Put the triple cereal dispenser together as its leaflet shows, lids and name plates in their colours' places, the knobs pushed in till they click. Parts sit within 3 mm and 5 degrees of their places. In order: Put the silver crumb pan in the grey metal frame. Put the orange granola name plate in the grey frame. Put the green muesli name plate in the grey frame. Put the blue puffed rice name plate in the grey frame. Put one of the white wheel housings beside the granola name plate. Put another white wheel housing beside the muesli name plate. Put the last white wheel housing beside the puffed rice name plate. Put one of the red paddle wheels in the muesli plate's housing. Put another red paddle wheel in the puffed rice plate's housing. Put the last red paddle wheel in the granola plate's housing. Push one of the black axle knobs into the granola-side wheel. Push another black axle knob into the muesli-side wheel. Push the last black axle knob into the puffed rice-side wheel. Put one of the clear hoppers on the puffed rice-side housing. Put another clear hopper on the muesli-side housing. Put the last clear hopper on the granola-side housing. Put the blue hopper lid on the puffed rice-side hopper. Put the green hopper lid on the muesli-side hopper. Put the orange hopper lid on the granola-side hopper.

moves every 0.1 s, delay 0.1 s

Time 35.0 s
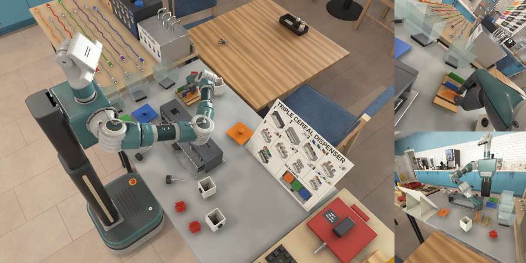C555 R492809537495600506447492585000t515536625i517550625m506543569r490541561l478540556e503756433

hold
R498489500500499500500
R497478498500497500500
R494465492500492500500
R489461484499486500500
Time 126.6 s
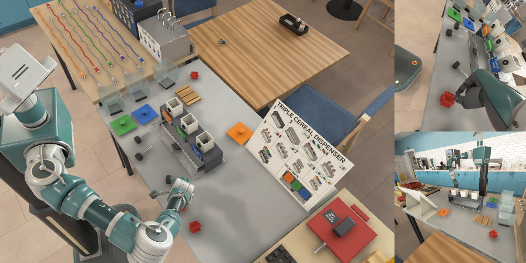C555 R482807385504599484485516598000t515540625i516553626m506543574r490540566l478539559e471705306

R506482514501519501500i501494498m500500497r500500497e497501495
R508482517501525501500i501495499m500500497r500500497l500500497
R510480521501529501500m500500497r500500497
R510480523502531501500m500500497l500501498
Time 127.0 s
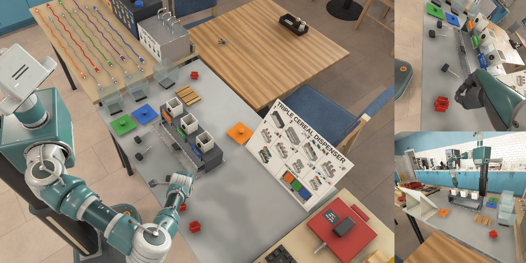C555 R485800391498599485513515598000t515540624i517552626m506543571r490540563l479539557e470705306

R510481523502532501500r500501498
R510482522503532501500
R510482522503532501500
R509483522503532500500
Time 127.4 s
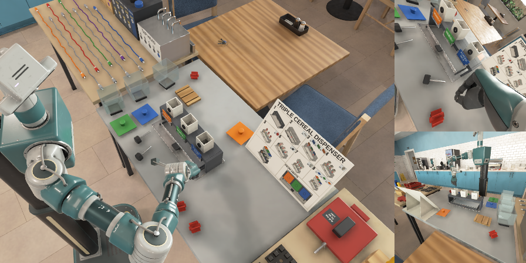C555 R489792400491599491553513584000t515540624i517551626m506543568r490541561l479540555e471709308

R510483523502532499500e508509518
R510484523502532499500e510507523
R510484523502532499500e511506526
R510484522502532499500e511506529
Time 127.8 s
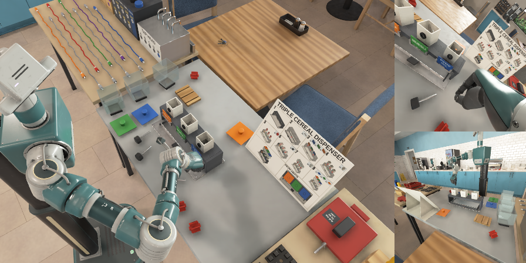C555 R493785409489599499584510554000t515540624i517551626m506543568r490541561l479540555e475713317

R510483522502532499500e511505532
R509483522502532498500e510506534
R509484522502532498500e509506537
R509484522502532498500e508504541
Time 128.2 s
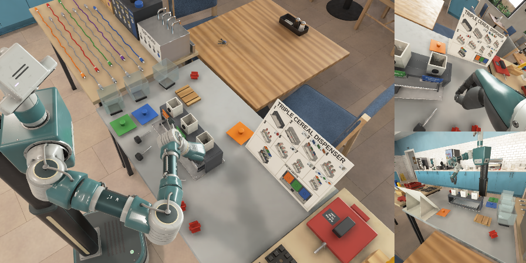C555 R497779418491599507599508513000t515540624i517551626m506543568r490541561l479540555e479715331

R509484523501532498500e508499544
R509485523501532498500e506497546
R509486523501531497500e504496547
R509487522500531497500
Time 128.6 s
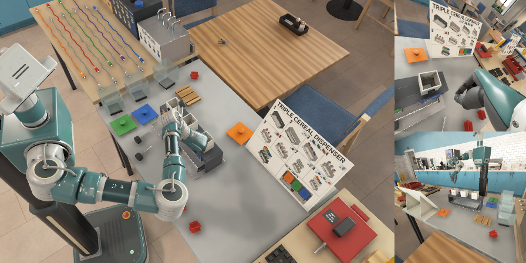C555 R502773427498599511595506469000t515540624i517551626m506543568r490541561l479540555e481714348

R509488522500531497500
R509491522500531498500
R508495520500529498500e493498545
R506500517500525498500e492497540
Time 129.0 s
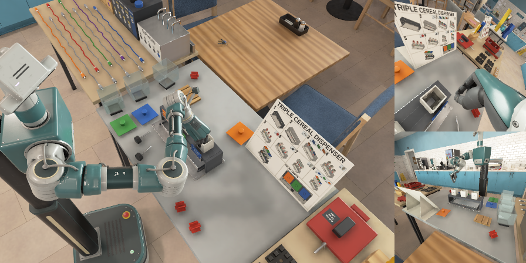C555 R506769435506599511574503432000t515540624i517551626m506543568r490541561l479540555e479715367

R505504514500519497500
R503510509499513498500
R501513506499508499500
R500511503
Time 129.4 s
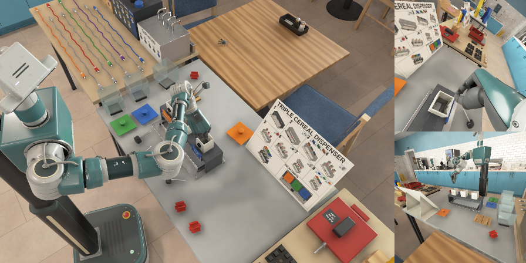C555 R508771440510599508555501416000t515540624i517551626m506543568r490541561l479540555e476716377

R499508501
hold
hold
hold
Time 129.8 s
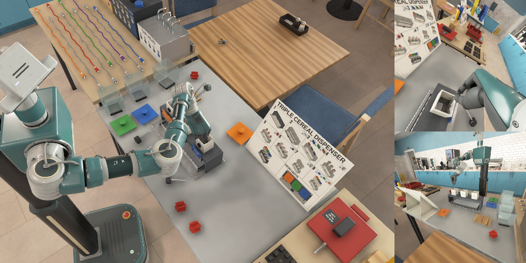C555 R509774441511599508553501415000t515540624i517551626m506543568r490541561l479540555e475718378

hold
B499504503
B495512509
B490523517
B485535525
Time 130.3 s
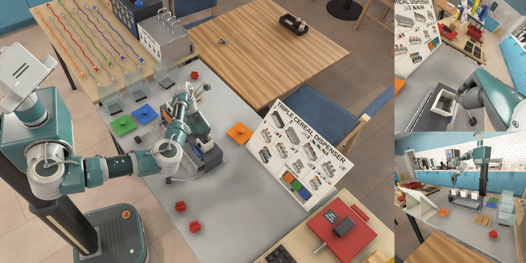C555 R507774444510599508555501416000t515540624i517551626m506543568r490541561l479540555e473717383

B481545533
B477553539
B474559543
B472562545
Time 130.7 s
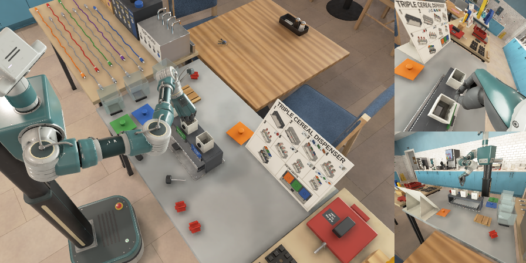C555 R490774468510599509561501421000t515540624i517551626m506543568r490541561l479540555e463717402

B471564546
B471563546
B473561545
B475556542
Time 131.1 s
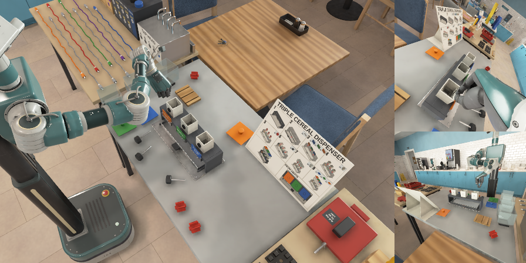C555 R456774507509599510572501430000t515540624i517551626m506543568r490541561l479540555e436717441

B478549537
B482540530
R501500498501500500500 B487531522
R501500497 B492520514
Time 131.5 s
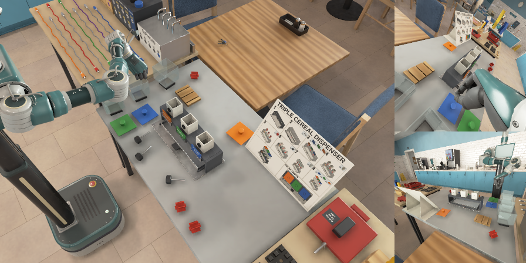C555 R432774529508599510578500437000t515540624i517551626m506543568r490541561l479540555e421717458

hold
hold
R501499498
hold
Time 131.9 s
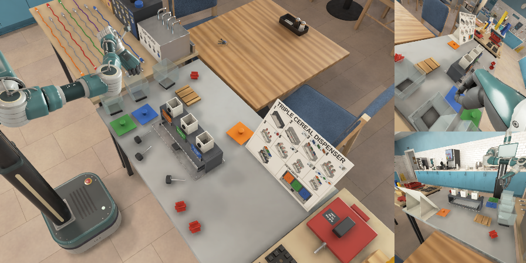C555 R426774534507599511579501439000t515540624i517551626m506543568r490541561l479540555e416718463

hold
hold
hold
hold
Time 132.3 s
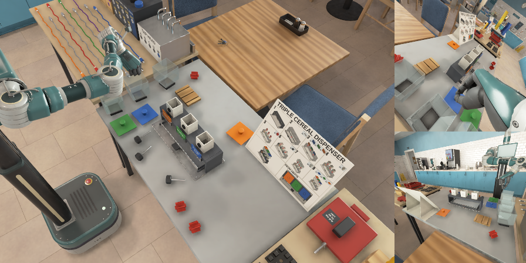C555 R426774534507599512579501439000t515540624i517551626m506543568r490541561l479540555e416718463

hold
R502502490499501500500t500504499i500497499
R506504479499503499500t500500499i499502500m500500503r500500502l500500501
R512508462498506498500t500496500i499507500m500500505l500500502
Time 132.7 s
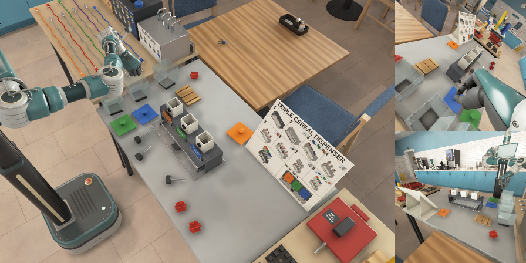C555 R427775531508599511578500438000t515539624i517551625m506543569r490541561l479540555e418718460

R517511450497508498500t500495500i498511501m500500505
R521513441496509498500i499507499r500500502l500500502e523503459
R522514438496509498500i500504500e523496459
R522514437495509498500r500500502e521494457
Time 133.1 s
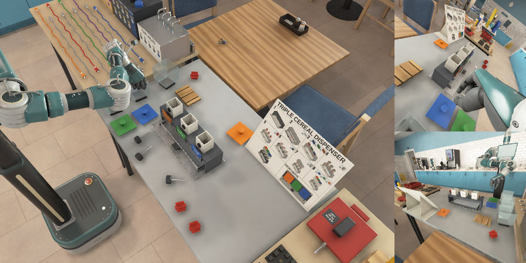C555 R435780509512599505571495429002t515534624i516559625m506543574r490541564l478540558e427720445

R521515437495510498500l500499501e516502455
R522514437495510498500r500499502e513503453
R522514437495510498500e510503454
R522514437495509499500l501500501e508501454
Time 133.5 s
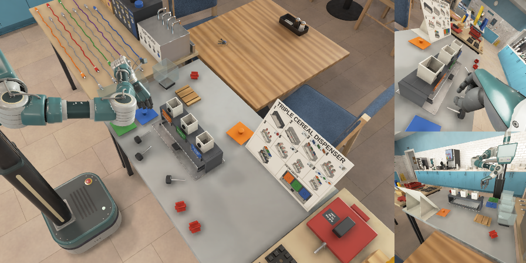C555 R444785486515599499562490422002t515534624i516560626m506543574r490540566l478539559e432720431

R521515438495510499500l501500501e505501455
R522515438495510499500e502502456
R522514438495510499500e500500457
R522514437495509499500e499498459
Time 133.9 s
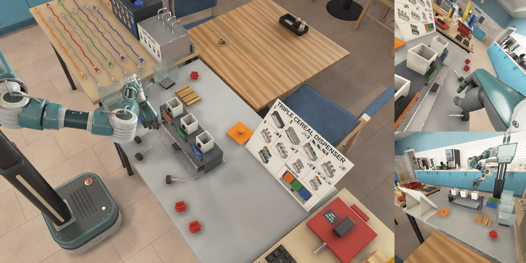C555 R455792458515598489549483415002t515534624i516560626m506543574r490540566l479539560e434721408

R522514437495509499500e497497461
R522514437495509499500e496497464
R522513437495510499500e495497468
R522514438495510499500
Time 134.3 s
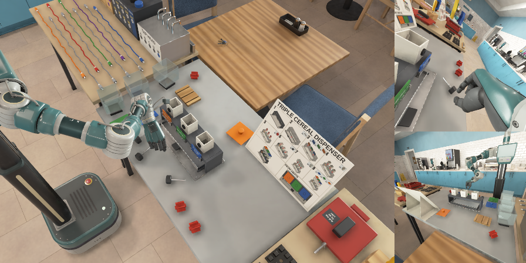C555 R465798433514597481538477410002t515534624i516560626m506543574r490540566l479539560e433720393

R522514438495509500500
R522514437495509500500
R522514438495509500500
R521514442496509499500
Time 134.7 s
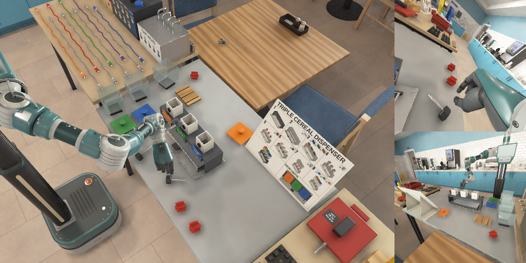C555 R474804407511596473526471408002t515534624i516560626m506543574r490540566l479539560e430720383

R518513449496508500500
R513510461497506500500
R509508474498504500500
R504506485
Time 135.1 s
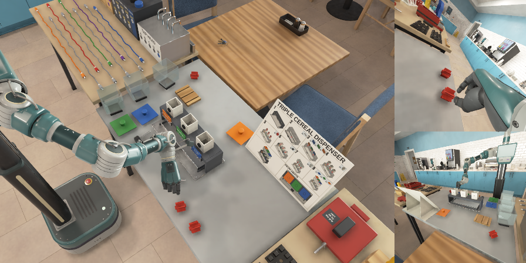C555 R481809390508594468518467407002t515534624i516560626m506543574r490540566l479539560e429722380

R501504493499501499500
R500501498
R499500500
hold
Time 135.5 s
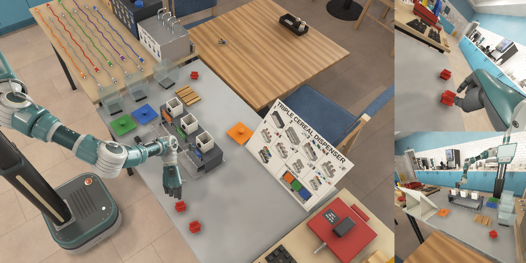C555 R482810388508594467517466407002t515534624i516560626m506543574r490540566l479539560e428722380

hold
hold
hold
R499499500
R499499499
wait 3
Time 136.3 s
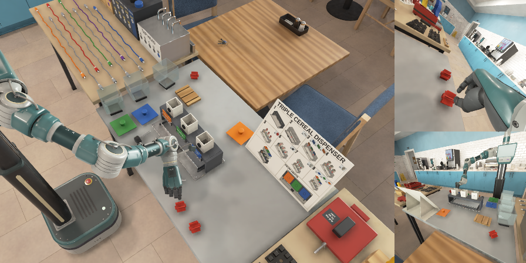C555 R482810388508594467517466407002t515534624i516560626m506543574r490540566l479539560e428722380

R499508499
R500517497
R500521495
R501517495
R500515495e500508509
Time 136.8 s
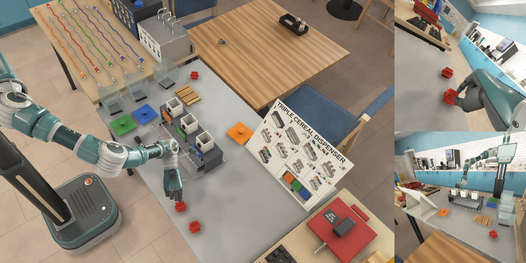C555 R482817387508594467517466407002t515534624i516560626m506543574r490540566l479539560e428727383

R500513496
R499508497
hold
hold
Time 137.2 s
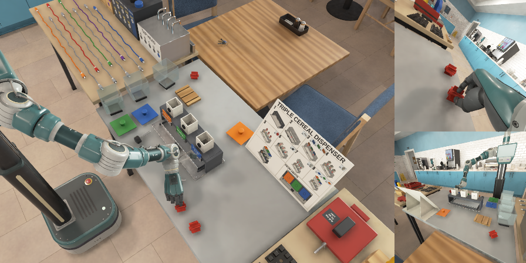C555 R483822385508594467517466407002t515534624i516560626m506543574r490540566l479539560e428728385

Rt500503500i500497500
Rt500505500i500494500
hold
Rt500499500i500495500
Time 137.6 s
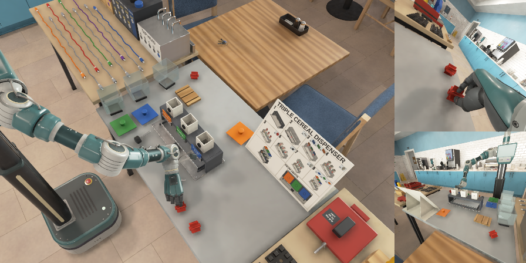C555 R483822385508594467516466407000t515537624i516556626m506543574r490540566l479539560e428728385

Rt501503499i501495498m500500499r500501499l500500499
Rm500500497r500500497l500500498
Rt500506499i501495498l500500497
Rm500500497r500500497
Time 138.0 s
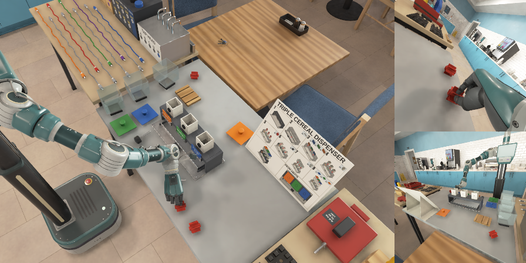C555 R483822385508594467516466407000t516538624i516554625m506543572r490540565l479539558e428728385

Rt500504499m500500497r500500497l500500498
hold
R499496500r499501498l500501499
R499489500
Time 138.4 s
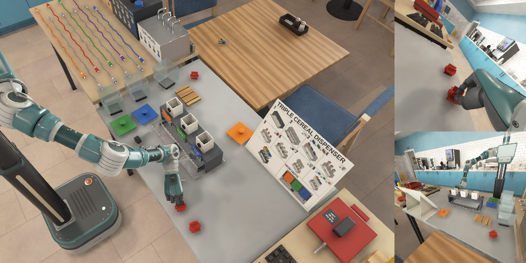C555 R483822385508594467517466407000t515539624i516554626m506544569r491540562l479540556e428728385

R499481500
R498473500
R499473500
R499477500
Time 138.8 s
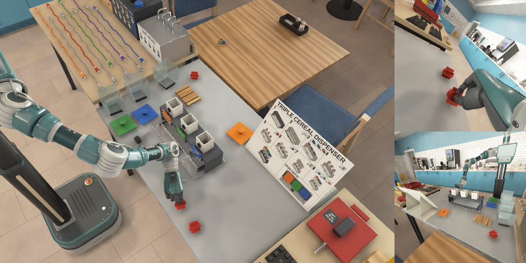C555 R483814385508594467517466407000t515539624i516554626m506543569r490541561l478540555e428723380

R499486500
R498493501
hold
hold
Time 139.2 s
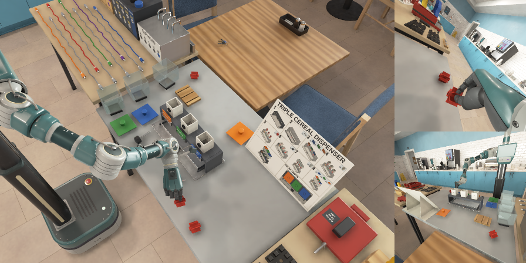C555 R483809385508594467517466407000t515539624i516554626m506543569r490541561l478540555e428721378

R499499500
R499498500
R499489502
R499478505501500500500
R501468519503498501500e503483496
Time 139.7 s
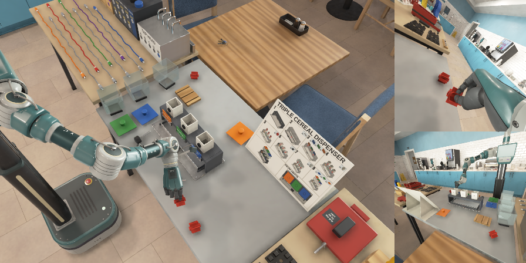C555 R483805386508594468517467407000t515539624i516554626m506543569r490541561l478541555e428719376

R503464534504496502500
R505465550505494502500
R506470559506493502500
R506474563507493502500
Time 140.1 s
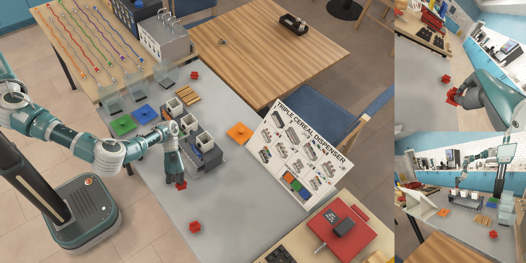C555 R485792403508596475524473407000t515539624i516554626m506543569r490541561l478541555e431714380

R507475563507493503500
R507476563507493503500e512495535
R507475563507493503500e511493537
R506475563507492503500e510492538
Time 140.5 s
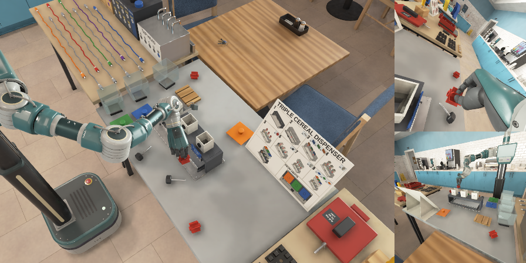C555 R488783429506599485534484407000t515539624i516554626m506543569r490541561l478541555e435712393

R506475563506492503500
R507475563506492504500
R507476563507493504500
R506480559507493503500
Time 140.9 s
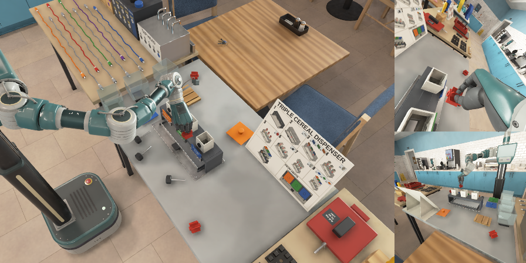C555 R490773455501600494544494411000t515539624i516554626m506543569r490541561l478541555e437709410

R505486553506494503500
R503497537504496502500
R501507522502497501500
R500511508
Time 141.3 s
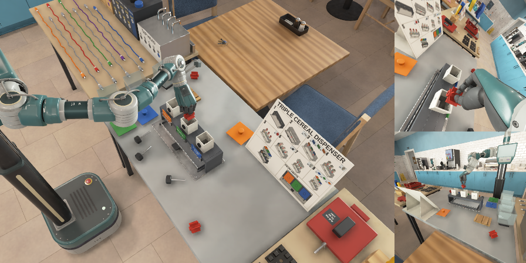C555 R492771471498600499550500413000t515539624i516554626m506543569r490541561l478541555e436710423

R499508502
hold
hold
hold
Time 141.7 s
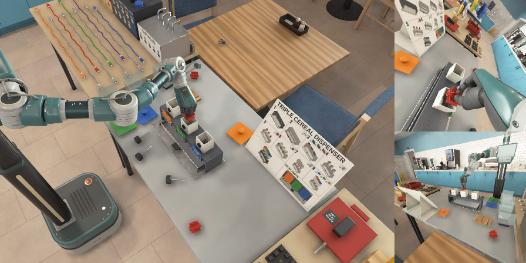C555 R492774472498600499551501414000t515539624i516554626m506543569r490541561l478541555e436711424

R497502501498500498500
R496504502495500496500e498500510
R495507503493500495500
R496508503493500495500
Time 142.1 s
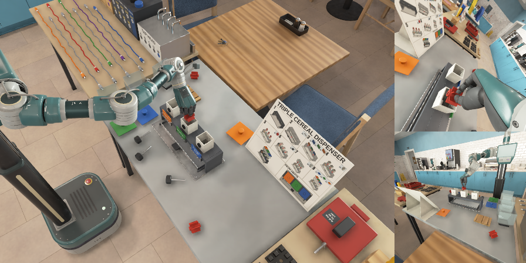C555 R492775472501600495551495414000t515539624i516554626m506543569r490541561l478541555e436711425

R496514501495500497500
R497516500
R498517500
R499517500
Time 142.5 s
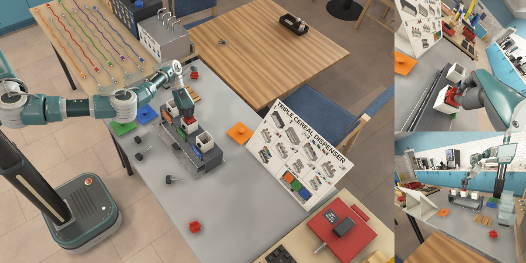C555 R491781472505599490550489414000t515539624i516554626m506543569r490541561l478541555e434714430

R498517500
R498515500
R498511500
R499507500
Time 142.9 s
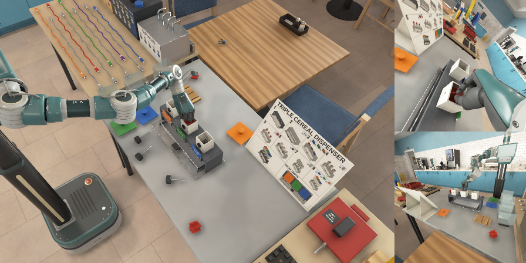C555 R491788472505599490550489414000t515539624i516554626m506543569r490541561l478541555e433718431

R498503500
hold
hold
hold
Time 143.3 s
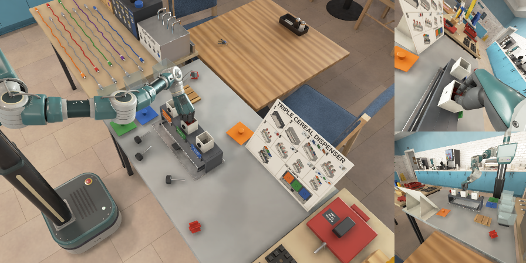C555 R491789472505599490550489414000t515539624i516554626m506543569r490541561l478541555e432718432

R499498500t500502499i500498499
R499497500t500501500i500499500
Rt500499500i500501500
R498497500
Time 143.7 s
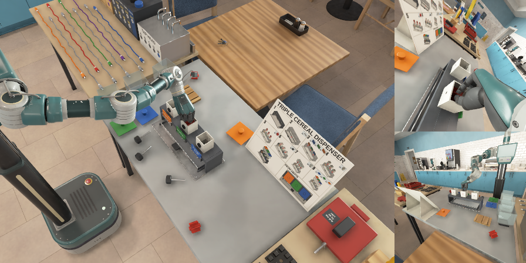C555 R491788472505599490550489414000t515538624i516555626m506543569r490541561l478541555e432718432

R498493500t500499500i500501500
R498486499i500499500
R498475497t500497500i499503500
R499470491500501499500i499504500m500500501r500500501l500500501e507483487
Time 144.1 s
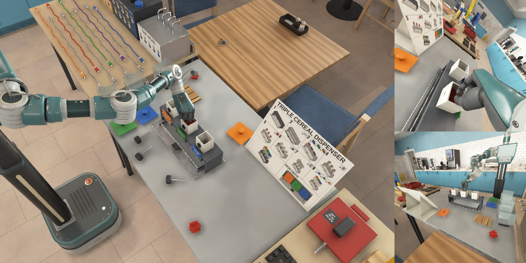C555 R491784472505599490550489414000t515537624i516555626m506543569r490541561l478541555e434716429

R499480470498502498500m500500502r500500502l500499502
R500496447497504498500i500503500m500499503r500499503l501499503
R501509433496505498500m500499503r500499503l501499503
R501512431497505498500m500500502r500500502
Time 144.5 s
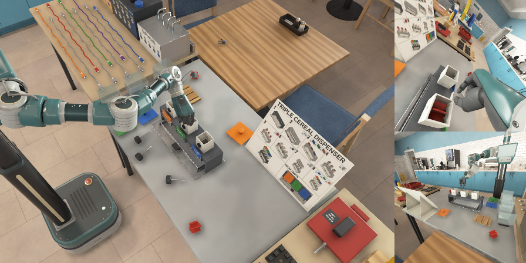C555 R492780454507599487546485413001t515535624i516559626m506543572r490540564l479539558e436713413

R500514433496504498500m500501502r500500502e498502454
R500513433496504498500l500500501e496499456
R500513433496505497500e494499459
R501513432496505497500m500500501
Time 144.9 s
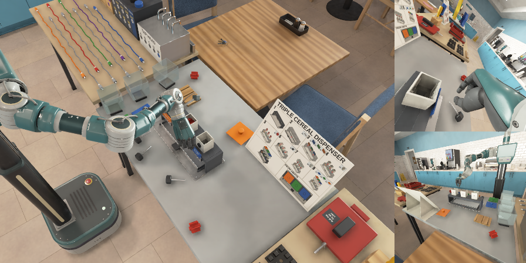C555 R493786427509598481540479411002t515535624i516560626m506544574r490540566l479539560e435713394

R501513432496505498500
R501514432496505498500
R501513433496505498500
R501513433496505498500e489499473
